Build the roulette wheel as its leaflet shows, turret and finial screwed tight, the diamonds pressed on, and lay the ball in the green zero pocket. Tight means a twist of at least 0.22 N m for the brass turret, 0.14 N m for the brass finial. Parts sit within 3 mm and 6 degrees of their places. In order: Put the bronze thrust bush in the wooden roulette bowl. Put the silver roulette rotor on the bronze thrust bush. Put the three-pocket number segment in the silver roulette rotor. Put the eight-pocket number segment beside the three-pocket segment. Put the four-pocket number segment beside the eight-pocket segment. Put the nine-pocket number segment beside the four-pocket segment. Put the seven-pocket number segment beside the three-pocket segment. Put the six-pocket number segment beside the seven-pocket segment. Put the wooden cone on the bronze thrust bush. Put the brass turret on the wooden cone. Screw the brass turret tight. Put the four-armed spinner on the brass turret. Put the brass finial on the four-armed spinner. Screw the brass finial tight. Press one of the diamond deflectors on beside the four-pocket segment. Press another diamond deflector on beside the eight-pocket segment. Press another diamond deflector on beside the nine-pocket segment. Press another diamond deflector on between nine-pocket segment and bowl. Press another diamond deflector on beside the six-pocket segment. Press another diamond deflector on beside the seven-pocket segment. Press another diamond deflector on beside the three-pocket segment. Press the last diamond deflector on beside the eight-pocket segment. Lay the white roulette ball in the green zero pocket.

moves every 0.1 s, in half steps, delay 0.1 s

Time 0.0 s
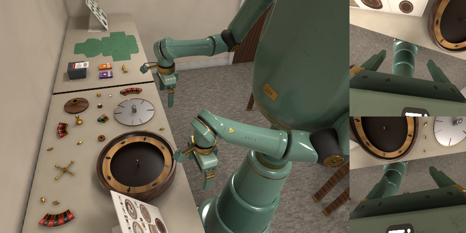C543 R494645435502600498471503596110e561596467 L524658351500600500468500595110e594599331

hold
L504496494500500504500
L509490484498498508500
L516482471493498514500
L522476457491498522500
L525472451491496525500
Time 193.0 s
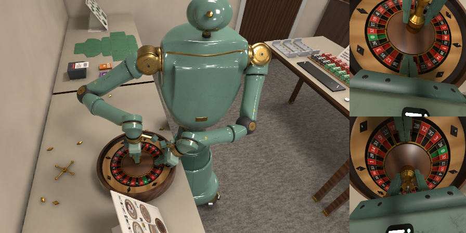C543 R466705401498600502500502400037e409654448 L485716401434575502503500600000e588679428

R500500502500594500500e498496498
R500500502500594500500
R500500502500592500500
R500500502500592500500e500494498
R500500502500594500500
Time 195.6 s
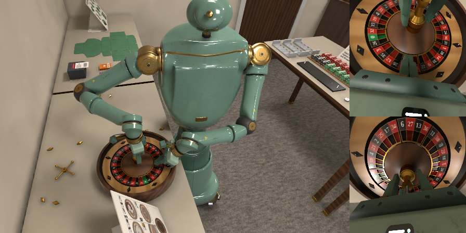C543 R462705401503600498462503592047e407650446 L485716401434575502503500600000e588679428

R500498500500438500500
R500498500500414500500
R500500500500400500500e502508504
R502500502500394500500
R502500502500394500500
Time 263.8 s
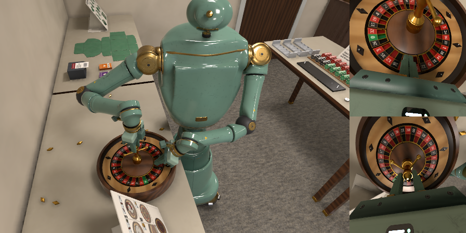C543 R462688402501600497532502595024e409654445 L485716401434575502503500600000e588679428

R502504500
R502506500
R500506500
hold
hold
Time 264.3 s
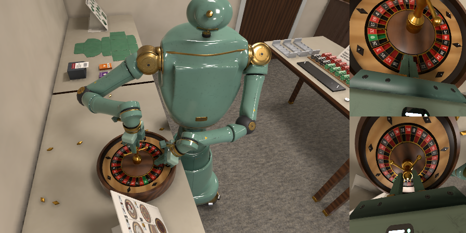C543 R462689402501600497532503595024e410654445 L485716401434575502503500600000e588679428

hold
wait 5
R502504500500522500500e502506504
R502504502498548500500
R502504500498570500500
R502504500500584500500
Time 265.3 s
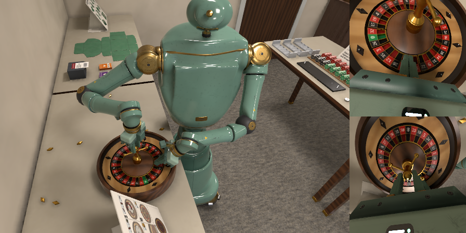C543 R462689402500600497547503588024e409654445 L485716401434575502503500600000e588679428

R502504500500592498500e490484495
R502504500500594498500
R502504500500592500500
R500504502500592500500e496484498
R500504502500592500500
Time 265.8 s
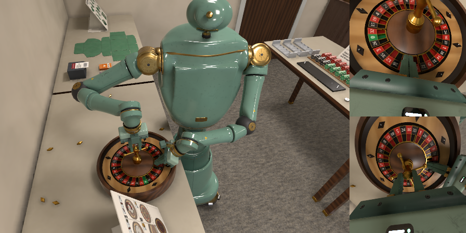C543 R464689403497600497599503517024e406647443 L485716401434575502503500600000e588679428

R502502502500594500500
R502502502500594500500
R500502502500594498500e498490498
R500502502500594498500
R502502502502592500500
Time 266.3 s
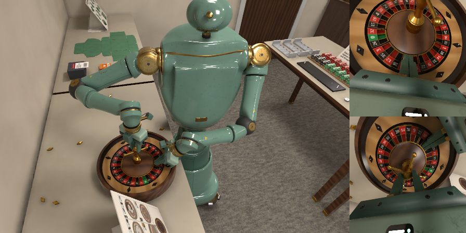C543 R466689403497600500576502436024e405643443 L485716401434575502503500600000e588679428

R502502500502592500500
R502502500500592500500
R502502502500592500500
R502502502500592498500
R502502500500592498500e500496502
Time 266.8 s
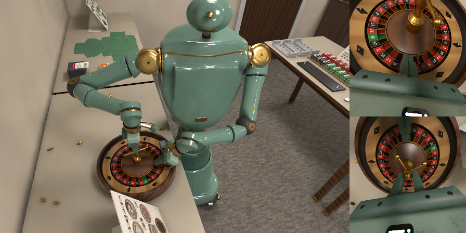C543 R466689401497600502501503400024e404640441 L485716401434575502503500600000e588680428

R502502500500592500500
R502502500500592500500
R502502500500594498500
R502502500500594500500
R502502500500592500500
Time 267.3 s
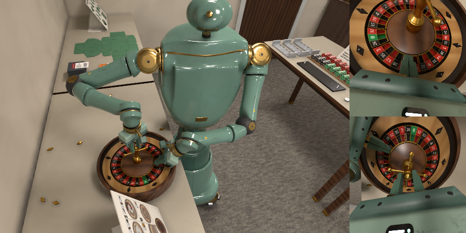C543 R465689399500600503431503428024e404638441 L485716401434575502503500600000e588679428

R502502500500592500500
R502502500500592500500
R502502500500592498500
R500502500500592498500
R502502500500592500500
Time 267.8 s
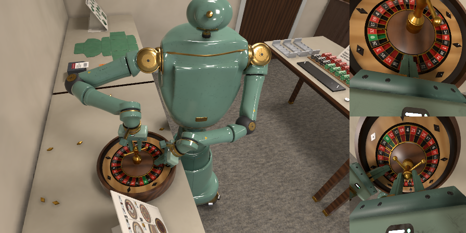C543 R464689399503600502400503506024e404636441 L485716401434575502503500600000e588679428

R502502500500592500500
R502502500500592500500e500502502
R502502500500590500500
R502502500500578500500
R502502500500560500500
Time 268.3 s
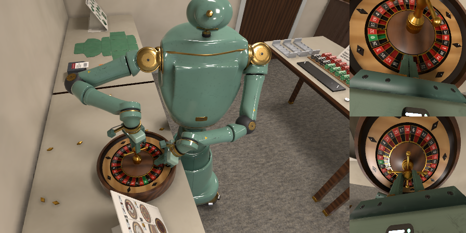C543 R462689400503600499444502583024e404635441 L485716401434575502503500600000e588679428

R502502500500534500500
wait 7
R500502500500500500514
R500502500500500500510
hold
hold
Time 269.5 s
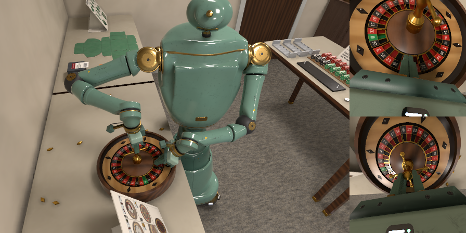C543 R462689400503600498464502593024e404634441 L485716401434575502503500600000e588679428

hold
R502500500
hold
R500498502
R500498502500496500500
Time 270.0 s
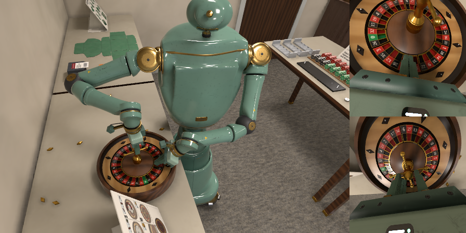C543 R462690400503600499464502593034e404635441 L485716401434575502503500600000e588679428

R500498500500476500500
R500498500500450500500
R500500502500424500500
R500500502500406500500
R500498500500398500500
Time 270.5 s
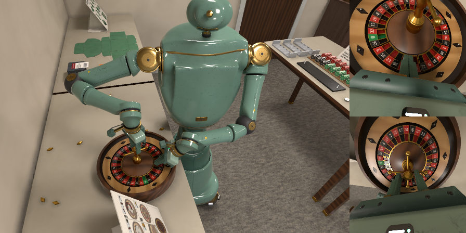C543 R462689400503600500434502575034e404635441 L485716401434575502503500600000e588679428

R502498500500396500500
R502500502500396500500e502512502
R500500502500394500500
R500500500500394500500
R500498500500396500500
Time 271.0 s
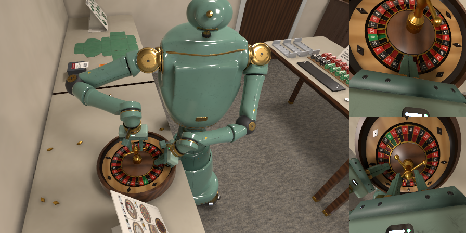C543 R464689399502600502401503487034e404637441 L485716401434575502503500600000e588679428

R500500502500396500500
R500500502500396500500
R500498500500396500500e502514502
R500498500500396500500
R500500500500396500500
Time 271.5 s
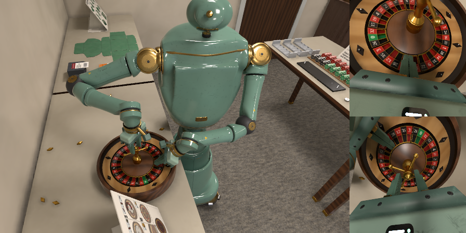C543 R466689400500600503456503410034e404638442 L485716401434575502503500600000e588679428

R500500500500396502500
R500500500500396500500
R500498500500396500500e504514506
R500500502498396500500
R500500502498394500500
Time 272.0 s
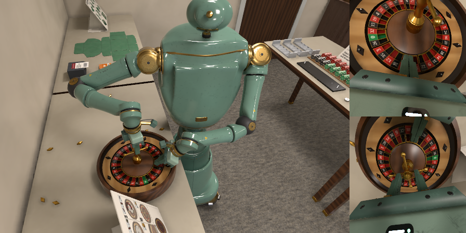C543 R466689402497600502541503409034e405641442 L485716401434575502503500600000e588679428

R500500500500394500500e504518502
R500500498500396500500
R502500500500396500500
R502498502500396500500e508522504
R500498502500396500500
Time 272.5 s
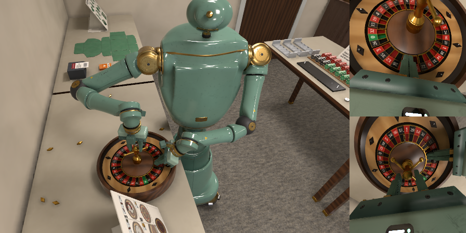C543 R464689403497600498600503494034e406646443 L485716401434575502503500600000e588679428

R500500500500396500500e510526507
R500500500500396500500
R500500500498398500500e512530507
R500500502498410500500
R500500502500430500500
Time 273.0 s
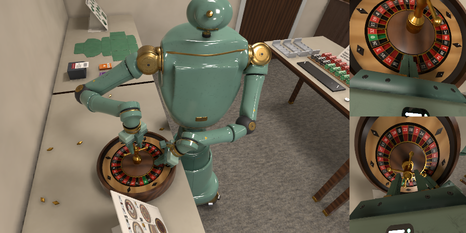C543 R462689403500600497561503579034e409653445 L485716401434575502503500600000e588679428

R500500500500460500500
hold
hold
hold
hold
hold
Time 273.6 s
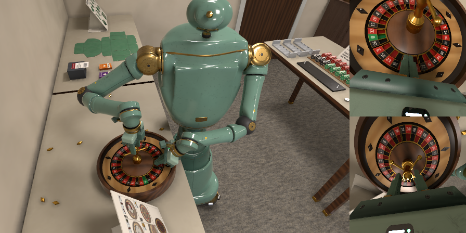C543 R462690402502600497532503595034e410655446 L485716401434575502503500600000e588679428

hold
hold
R500498500500500500465
hold
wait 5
R500498500500518502500
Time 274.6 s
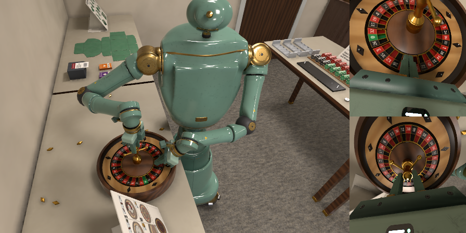C543 R462689402502600497532503595025e410655446 L485716401434575502503500600000e588679428

R500498500500544502500e496490496
R500498502500568500500
R500498502500586500500
R500498502500594500500e490476493
R502498502500596500500
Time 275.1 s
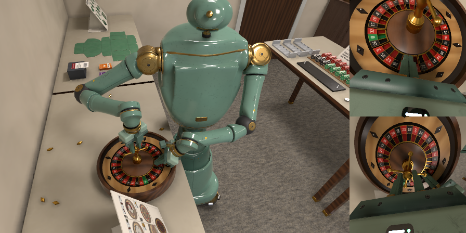C543 R463689403499600497577503563025e408651445 L485716401434575502503500600000e588679428

R502498502500596500500
R500498502500596500500e494480496
R500498502500596500500
R502498500500596500500
R502498500500596500500
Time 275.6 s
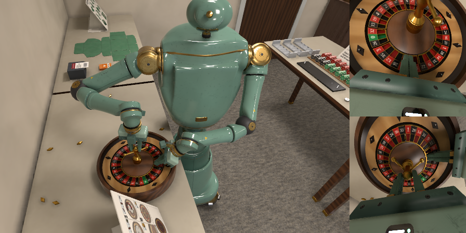C543 R465690403497600498598503478025e406646443 L485716401434575502503500600000e588679428

R502498500500596498500e496488498
R502498502500596498500
R502498500500596500500
R502498500500596500500
R502498500500596500500
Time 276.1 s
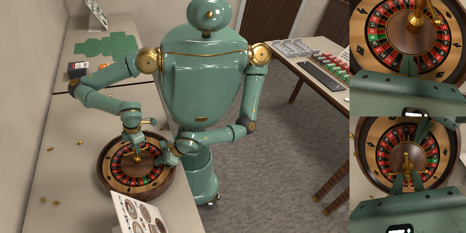C543 R466690402497600502543503410025e405642442 L485716401434575502503500600000e588679428

R502498500500596500500
R500498500500596500500e498494502
R500498502500596500500
R502498502500596500500
R502498500500596500500
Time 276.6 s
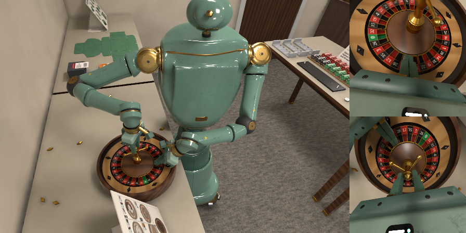C543 R466690400499600503456503410025e404639442 L485716401434575502503500600000e588679428

R502498500500596500500
R502498500500598500500
R500498500500596500500
R500498500500596500500
R500498500500596500500e498500502
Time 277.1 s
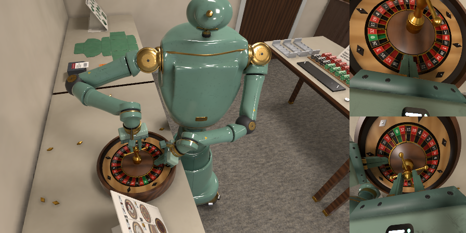C543 R464690399502600503405503470025e404637441 L485716401434575502503500600000e588679428

R500498500500596500500
R502498500500596500500
R502498500498596500500
R500498500498596500500
R500498500500582500500
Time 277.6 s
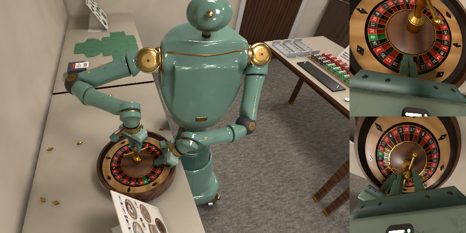C543 R462690400503600500423503564025e404636441 L485716401434575502503500600000e588679428

R500498500500566500500
R500498500500540500500
R500498500500516500500
hold
hold
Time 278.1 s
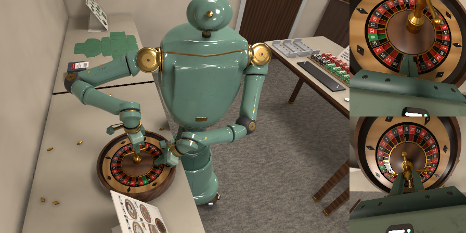C543 R462690400503600499456503590025e404635441 L485716401434575502503500600000e588679428

hold
hold
R500496502
hold
hold
R500496500500500500515
R500496500500500500510
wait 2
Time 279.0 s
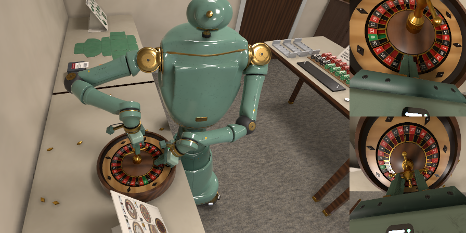C543 R462689400503600498456503590035e403634441 L485716401434575502503500600000e588679428

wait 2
R502500502500490500500
R502500502500466500500
R500500502500440500500
R500498500500416500500
R500498500500404500500
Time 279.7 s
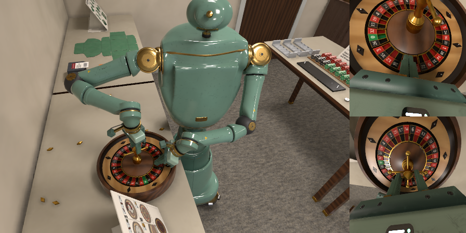C543 R462689400504600499435503576035e403635441 L485716401434575502503500600000e588679428

R500500500500398500500
R500500502500396500500
R500500502500396500500e502514502
R502500500500398500500
R502500500500398500500
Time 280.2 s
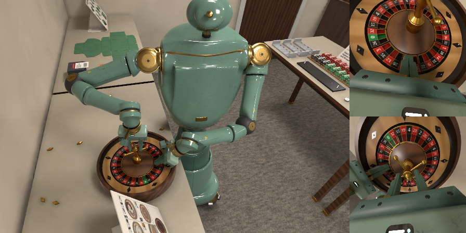C543 R464689399503600502400503502035e404636441 L485716401434575502503500600000e588679428

R500498500500398500500
R500498502500398500500
R500500502498396500500
R500500500498396500500
R500500500500398502500
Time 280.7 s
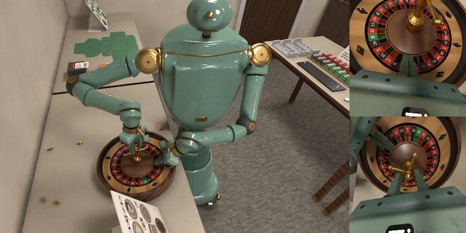C543 R466689400500600503450503414035e404638441 L485716401434575502503500600000e588679428

R500498500500398502500e504516502
R500498500500396500500
R500500502500396500500
R500500502500398500500
R500500500500398500500e504516506
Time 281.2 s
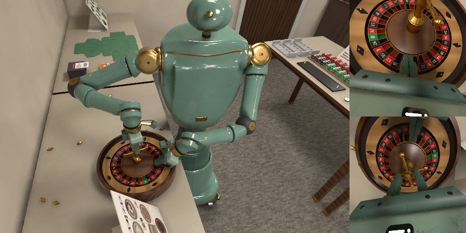C543 R466689402497600502543503410035e405641442 L485716401434575502503500600000e588679428

R500500500500398500500
R500500502500398500500
R502498502500396500500e504518504
R500498500500396500500
R500500500500396500500
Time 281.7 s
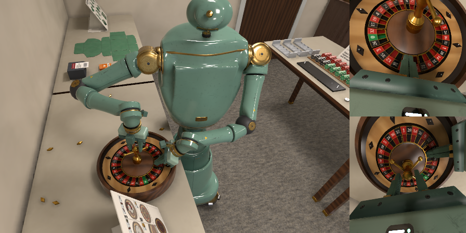C543 R465689403497600499599503484035e406645443 L485716401434575502503500600000e588679428

R500500500500398500500e508524506
R500500500498398500500
R500500500500398500500
R500498502500402500500e510526505
R502498502500418500500
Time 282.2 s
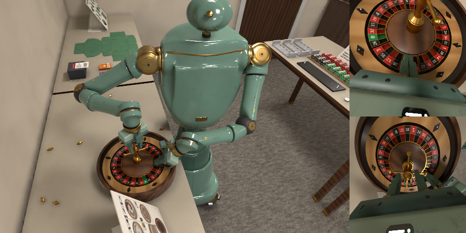C543 R462689403499600497569503572035e408651445 L485716401434575502503500600000e588679428

R500500502500442500500
R500500500500472500500
hold
R500498500
hold
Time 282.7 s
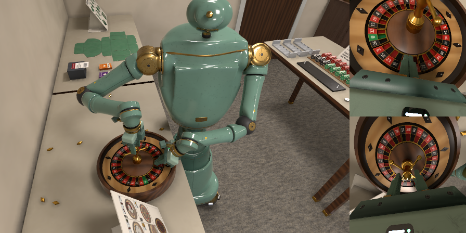C543 R462689402501600497531503595035e409654445 L485716401434575502503500600000e588679428

R500498500500500500465
hold
hold
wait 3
R500500502500510500500
R500500502500532500500
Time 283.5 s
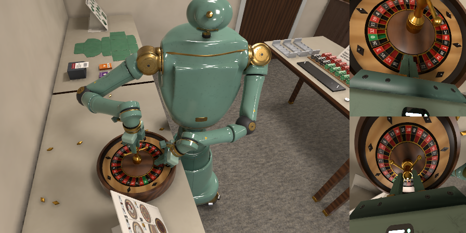C543 R462689402501600497531503595024e409654445 L485716401434575502503500600000e588679428

R500500502500556500500e496488498
R500500502500578500500
R500500502500590500500
R500500502500596500500e492478494
R500500502500598500500
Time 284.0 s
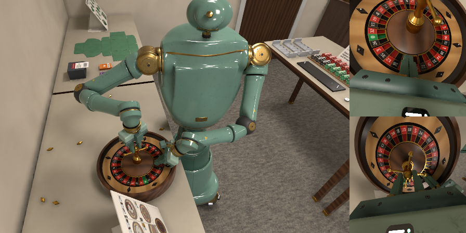C543 R463689403500600496577503564024e407650445 L485716401434575502503500600000e588679428

R500500502500596500500
R500500500502596500500
R502500502502596500500e498488494
R500500502500596500500
R500500502500596500500
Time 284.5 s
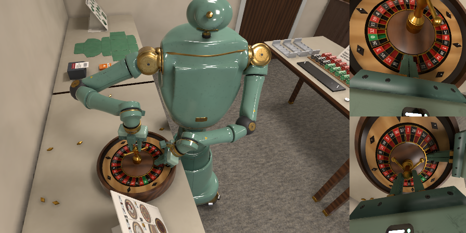C543 R465689403497600499598503478024e405644443 L485716401434575502503500600000e588679428

R500500502500596500500
R500500500500596500500
R502500500502596500500
R502500502500596500500e500498498
R500500502500596500500
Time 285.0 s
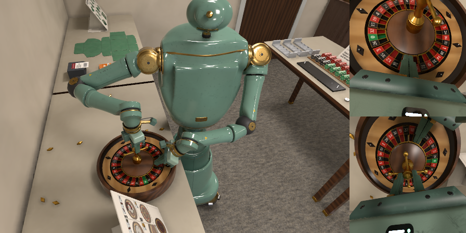C543 R466689402497600502543503410024e405640442 L485716401434575502503500600000e588679428

R500500502500596500500
R502500500500596500500
R502500500500596500500
R502500502500596498500
R500500502500596498500
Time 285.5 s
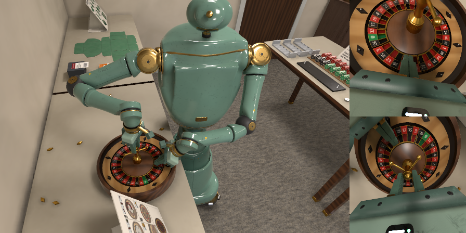C543 R466689400499600503456502410024e404638441 L485716401434575502503500600000e588679428

R502500502500596500500
R502500502502596500500
R502500502500596500500
R500500502500596500500
R500500500500596498500e500500502
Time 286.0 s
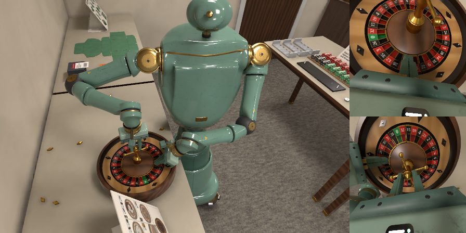C543 R464689399502600502402502479024e404636441 L485716401434575502503500600000e588679428

R500500500500598498500
R502500502500598500500
R502500502500596500500
R502500500500590500500
R500500500500574500500
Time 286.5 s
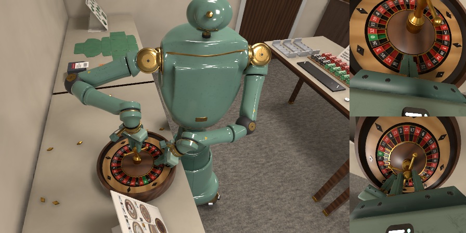C543 R463689399503600500418503557024e404635441 L485716401434575502503500600000e588679428

R500500500500554500500
R500500502500526500500
hold
R500500502500500500500
hold
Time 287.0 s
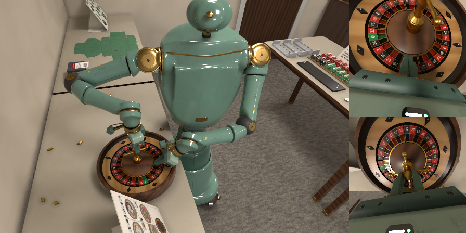C543 R462689400503600498455503589024e403634441 L485716401434575502503500600000e588679428

R500500500500500500515
R500500500500500500510
hold
hold
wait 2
R502498502500490500500
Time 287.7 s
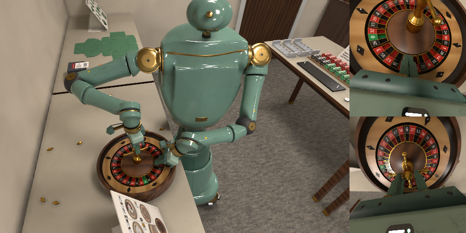C543 R462690400503600498455503589034e403634441 L485716401434575502503500600000e588679428

R502498502500466500500
R500500500500442500500
R500500500500418500500
R500500500500402500500
R500500502500398500500
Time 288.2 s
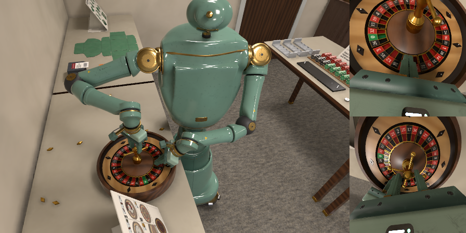C543 R463689399504600500418503557034e403635441 L485716401434575502503500600000e588679428

R500500502500396500500
R500498500500396500500
R500498500500398500500e504514502
R500500500500398500500
R500500502500398500500
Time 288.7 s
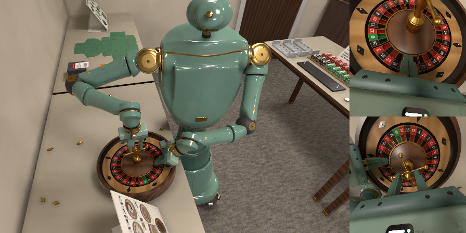C543 R464689399502600503404503473034e404637441 L485716401434575502503500600000e588679428

R500500500500398500500
R500500500500396500500
R500500502498398500500
R502498502498398500500
R502498500500396502500e504516500
